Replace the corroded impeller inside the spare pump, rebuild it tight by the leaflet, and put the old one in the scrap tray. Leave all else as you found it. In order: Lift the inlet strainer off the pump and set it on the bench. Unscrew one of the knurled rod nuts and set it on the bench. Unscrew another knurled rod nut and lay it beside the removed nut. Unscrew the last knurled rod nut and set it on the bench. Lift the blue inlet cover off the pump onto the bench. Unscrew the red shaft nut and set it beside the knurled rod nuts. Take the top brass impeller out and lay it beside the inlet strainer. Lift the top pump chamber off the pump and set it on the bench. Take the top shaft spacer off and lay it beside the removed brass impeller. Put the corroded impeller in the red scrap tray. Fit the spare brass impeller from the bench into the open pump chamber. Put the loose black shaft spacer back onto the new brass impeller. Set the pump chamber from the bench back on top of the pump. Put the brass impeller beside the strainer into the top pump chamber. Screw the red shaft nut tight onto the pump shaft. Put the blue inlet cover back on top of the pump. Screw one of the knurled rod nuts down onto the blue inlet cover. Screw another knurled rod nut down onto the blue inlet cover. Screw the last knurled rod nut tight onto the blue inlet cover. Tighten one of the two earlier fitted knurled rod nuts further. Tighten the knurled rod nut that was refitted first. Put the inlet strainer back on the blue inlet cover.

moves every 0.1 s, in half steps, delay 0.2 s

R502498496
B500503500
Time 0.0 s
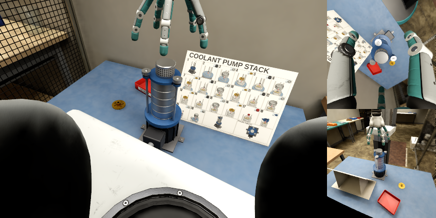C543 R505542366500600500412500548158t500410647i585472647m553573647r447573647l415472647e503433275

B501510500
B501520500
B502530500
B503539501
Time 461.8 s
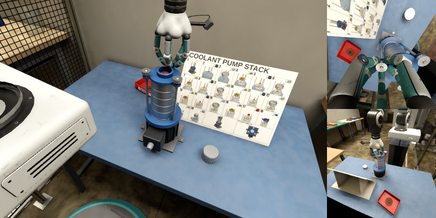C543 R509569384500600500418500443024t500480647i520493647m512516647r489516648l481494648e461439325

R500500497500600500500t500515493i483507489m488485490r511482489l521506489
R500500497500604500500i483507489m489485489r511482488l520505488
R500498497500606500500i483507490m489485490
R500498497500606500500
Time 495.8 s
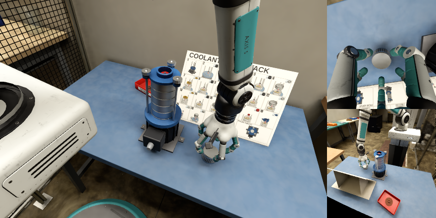C543 R548631343500600500497500600076t500454647i544486647m527537647r473537647l456486647e507476325

R497518500t500502500i498500500m499498500r501498500l503501500
R497510500t500506500i495501500m497496500r503496500l506502500
R498504499m497496500r503496500
Rt500506500i495502500m497496500r503496500l506502500
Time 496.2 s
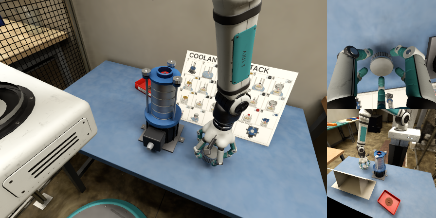C543 R548637343500600500497500600076t500454647i544486647m527537647r473537647l456486647e510482326

R498500499t500506500i495502500m497496500r503496500l506502500
Rt500506500i495502500m497496500r503496500l506502500
Rt500506500i495502500m497496500r503496500l506502500
Rt500501500i495502500m497496500r503496500l506502500
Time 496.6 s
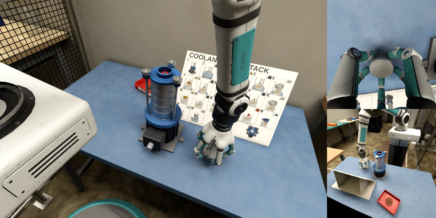C543 R548638343500600500497500600062t500462647i538487647m523532647r477532647l463488647e510482326

Ri495502500m500500499r500499500l501500499
Rt500503499i499500499m498498499r501498499l504501498
R498498499t500512496i488504495m491489495r508489495l515505494
Rt500520492i478507490m485479490r515480489l526508488
Rt500524489i471509485m481474485r519474485l532510483
R498496499
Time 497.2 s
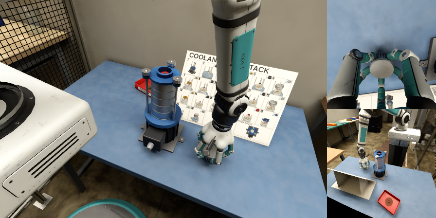C543 R548638343500600500497500600056t500466647i533489646m522530647r479529647l467490647e510482326

R498486499m481475485l531508484
R498470499
R498444499
R498422499
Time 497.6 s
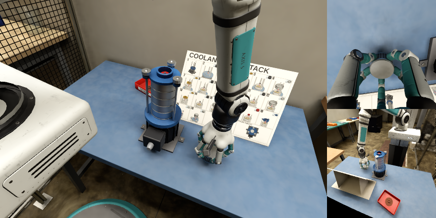C543 R548637343500600500497500600053t500468647i532490646m522529646r479529646l468491647e510482326

R498404499
R498398499
R498394499
R498394499
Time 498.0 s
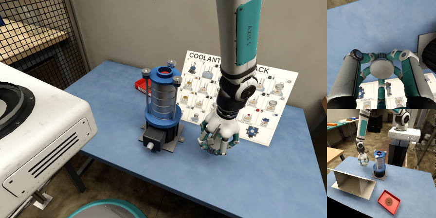C543 R548622343500600501497499600053t500467647i532490646m522529646r479528646l468490647e504469323

R500394500
R497396500
R497394500i473509486m480476485
R496394502
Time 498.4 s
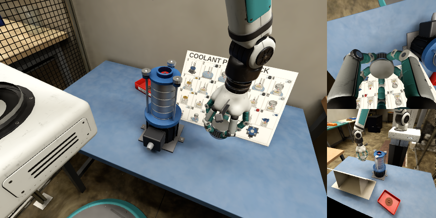C543 R548602343500600501497499600053t500467647i532490646m522529646r479528646l468490647e492455318

R489396506
R480400511
R463408521
R447418528
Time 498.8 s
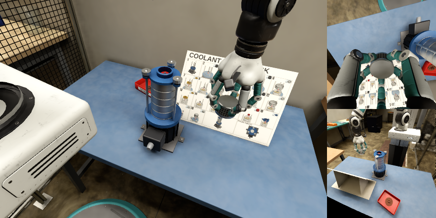C543 R547576344500600501497499600053t500468647i532490646m521529646r479528646l468490647e479444313

R433434538
R424448545
R416464549
R413476552
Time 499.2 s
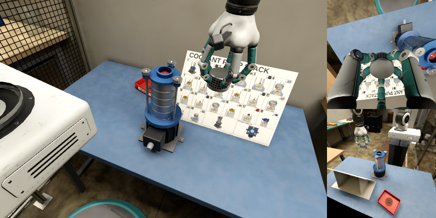C543 R536559350500600500497500600053t500468647i532490646m521529646r479528646l468490647e464436310

R412482553
R413484552
R420490547
R431498541
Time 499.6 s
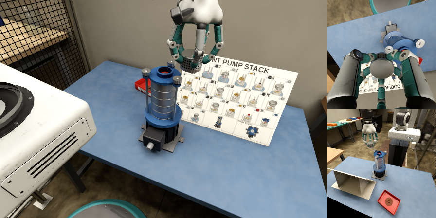C543 R518553362500600500497500600053t500468647i532490646m521529646r479528646l468490647e453433308

R457510526
R481518510
R496514502
R501504498
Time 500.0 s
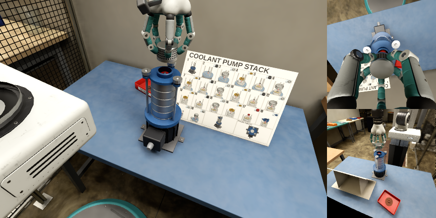C543 R504552370500600500497500600053t500468647i532490646m521529646r479528646l468490647e448432307

hold
Rm479476485l531507484
hold
hold
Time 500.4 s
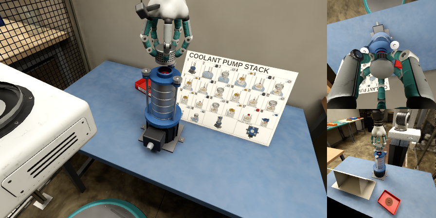C543 R503554371500600500497500600053t500468647i532490646m521529646r479528646l468490647e449432308

hold
R503500497r520476485l531508484
hold
hold
hold
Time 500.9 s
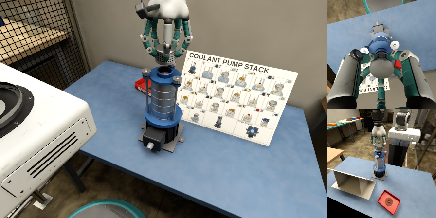C543 R503554371500600500497500600053t500467647i532490646m521529646r479528646l468490647e449432308

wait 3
R498506496t500529483i464511477m474468476r525468476l540511475
R498514496498498499500t500531482i462511475m473467474r526467474l542512473
R500520494m473466474r527466474l542512472
R500520497i462511475r527466473
R500518497
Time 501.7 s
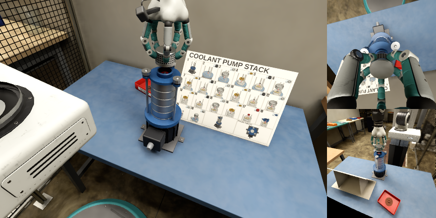C543 R503556371500600500496500600053t500468646i531490645m521529646r479528646l468490646e449432309

R500518497
R500518497
R500518497
R500516497
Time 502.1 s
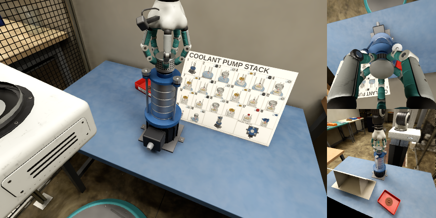C543 R503561370500600500496500600052t500468646i531490645m521529646r479528646l468491646e451433311

R500514497
hold
R500500497
hold
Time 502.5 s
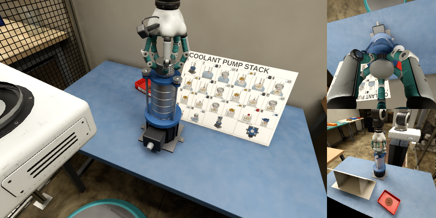C543 R503565370500600500496500600052t500468646i531490645m521529646r479528646l468491646e453434313

hold
R501502498
R501508498
R500510497
R500514497
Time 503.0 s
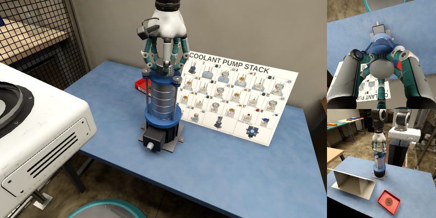C543 R503565370500600500496500600052t500468646i531490645m521529646r479528646l468491646e453434314

R500520497
R500522497i462512475m475465474r525465474l542512472
hold
hold
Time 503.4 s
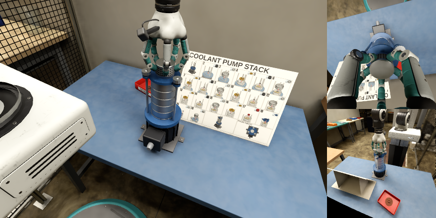C543 R503566370501600500496500600052t500468646i531490645m521529646r479528646l468491646e454434314

R500516497
R500512497
R500506497
R500500497
R500494497
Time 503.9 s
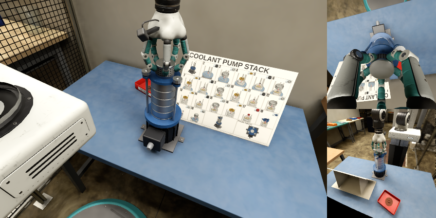C543 R503566370501600500496500600052t500468646i531490645m521528646r479528646l468491646e454434314

R500490497
hold
hold
R500494497
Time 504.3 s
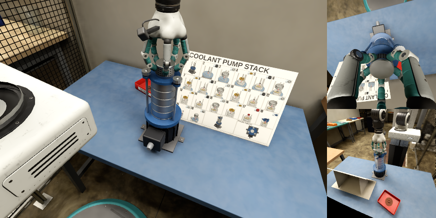C543 R503566370500600500496500600052t500468646i531490645m521528646r479528646l468491646e453434314

R500496497
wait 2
R500498497t500517493i479507490m486481490r514481490l524507489
Rt500501500i499500500m500499500r500499500l501500500
Rt500499500i501500500m500500501r500500501l499500500
R500498497m500500499r500500499
Rt500500499m500500499r500500499
Rt500500499i500500499l500500499
Rt500495500i504499500m502503500r498503500l496498500
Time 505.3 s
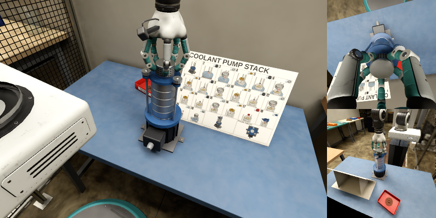C543 R503565370500600500496500600057t500466647i533489646m522530646r478530646l465490647e453434314

Rt500490500i509497500m505507500r495507500l491496499
Rt500487500i512496501m507510500r493510500l489495500
Rt500491500i509497501m505507500r495507500
Rm502503500r498503500l496498500
hold
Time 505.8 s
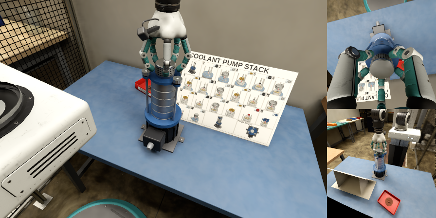C543 R503566370500600500496500600073t500456646i541487646m527536646r473536646l458487646e453434314

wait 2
R500490497t500496500i504498500m502503500r498503500l496499500
R500476497t500492500i508497500m504506500r496506500l493498500
R500458497t500490500i510496500m506508500r494508500l490497500
R500446497t500489500i511496500m506509500r494509500l489496500
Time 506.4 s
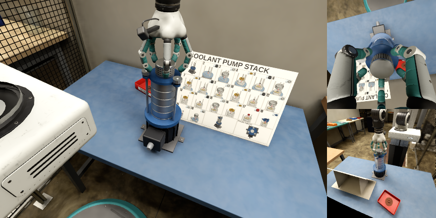C543 R503565370500600500496500600082t500451646i546485647m529540646r471540646l454485646e453434313

R495438493t500492500r495507500
R489434485m503504500
R475436471
R464442456i501500500
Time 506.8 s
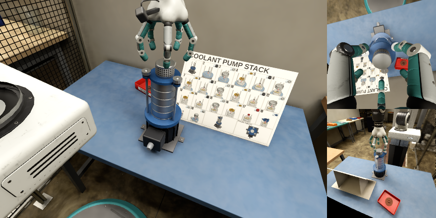C543 R503554370500600500496500600106t500439646i558481647m536549646r464549646l442481647e448432308

R459452449i501500500
R461462453
R473474467
R486486480
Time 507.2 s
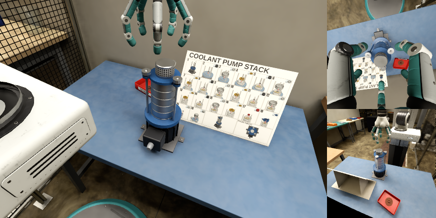C543 R496542362501600500496500600109t500437646i559481647m537551646r463551646l441481646e437430295

R494494489
hold
hold
hold
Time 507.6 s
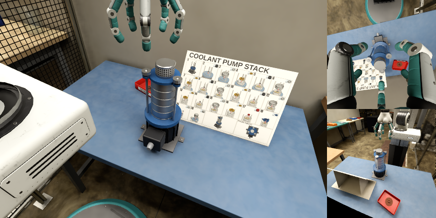C543 R491538357501600500496500600109t500437646i560480647m537551646r463551646l441481646e431430288

hold
hold
hold
hold
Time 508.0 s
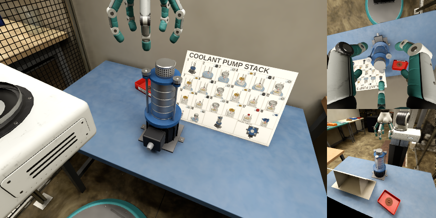C543 R491538357500600500496500600109t500437646i560480647m537551646r463551646l441481646e431430288

hold
hold
hold
hold
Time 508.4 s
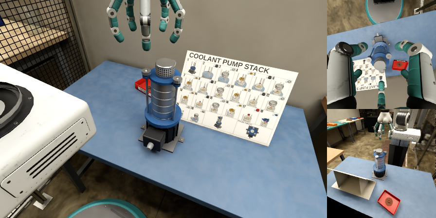C543 R491538357500600500496500600109t500437646i560480647m537551646r463551646l441481646e431430288

hold
hold
hold
hold
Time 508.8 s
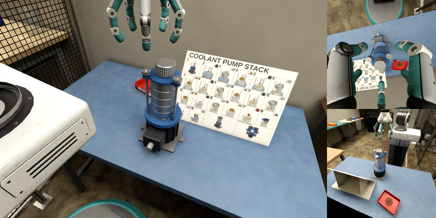C543 R491538357500600500496500600109t500437646i560480647m537551646r463551646l441481646e431430288

done
